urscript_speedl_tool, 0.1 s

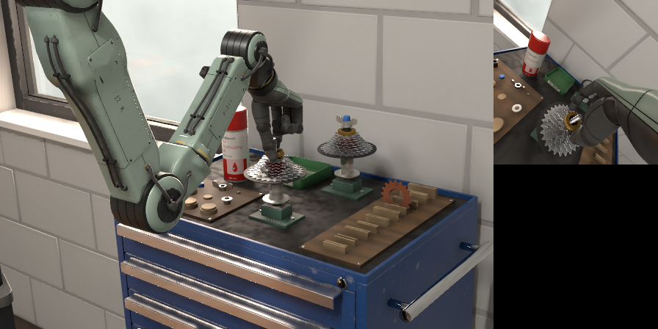R 33 507 1553, 0 100 1, 54 -1 84, 23, tips 5 27 149, 34 84 150, 8 54 83, -14 51 75. Base. Camera 656, -2 33 94, 100 5 0

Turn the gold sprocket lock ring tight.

speedl(in_tool([0.000, 0.000, 0.000, 0.00, 0.00, 0.00]), a=5)
rq_move(231)
set_thumb([-0.013, 0.027, -0.004])
set_index([0.015, -0.024, -0.005])
set_middle([0.000, 0.000, 0.000])
set_ring([0.000, 0.000, 0.000])
set_base([0.000, 0.000, 0.00])
